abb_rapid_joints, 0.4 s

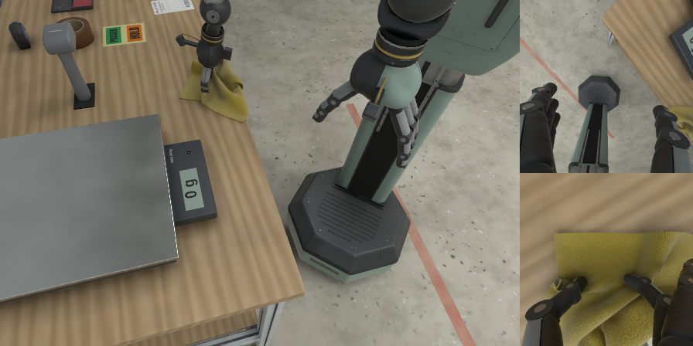R joints -2 124 -49 130 -31 -9 -89, 259 -550 899, 6 -17 -98, -92 -40 1, 49, tips 0 -35 145, 23 101 131, 0 32 147, -23 101 131. L joints 133 -1 -111 88 -70 44 -91, 482 -61 1167, 0 0 -100, 0 -100 0, 126, tips 0 76 145, 23 -74 147, 0 -74 147, -23 -74 147. Torso joints 758. Camera 895 -34 1566, -52 -26 -81, -49 87 4
T_ROB_R: MoveAbsJ [-2.3,124.4,-49.0,129.7,-31.4,-9.2,-88.8], vmax, fine, tool0;
T_ROB_R: g_MoveTo 49.4;
T_ROB_R: Set_thumb [0.0,-35.5,145.3];
T_ROB_R: Set_index [23.0,100.9,130.8];
T_ROB_R: Set_middle [0.0,31.6,146.6];
T_ROB_R: Set_ring [-23.0,100.6,131.0];
T_ROB_L: MoveAbsJ [133.4,-0.9,-110.7,88.0,-70.3,44.1,-91.4], vmax, fine, tool0;
T_ROB_L: g_MoveTo 126.1;
T_ROB_L: Set_thumb [0.0,75.8,144.9];
T_ROB_L: Set_index [23.0,-74.1,146.5];
T_ROB_L: Set_middle [0.0,-74.1,146.5];
T_ROB_L: Set_ring [-23.0,-74.1,146.5];
Set_torso [757.5];

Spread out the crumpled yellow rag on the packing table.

T_ROB_R: MoveAbsJ [-1.4,125.3,-53.1,132.7,-29.1,-11.3,-89.6], vmax, fine, tool0;
T_ROB_R: g_MoveTo 50.8;
T_ROB_R: Set_thumb [0.0,-32.5,144.4];
T_ROB_R: Set_index [23.0,103.0,129.4];
T_ROB_R: Set_middle [0.0,36.1,146.8];
T_ROB_R: Set_ring [-23.0,103.7,127.9];
T_ROB_L: MoveAbsJ [133.4,-1.0,-110.8,87.8,-70.3,44.2,-91.5], vmax, fine, tool0;
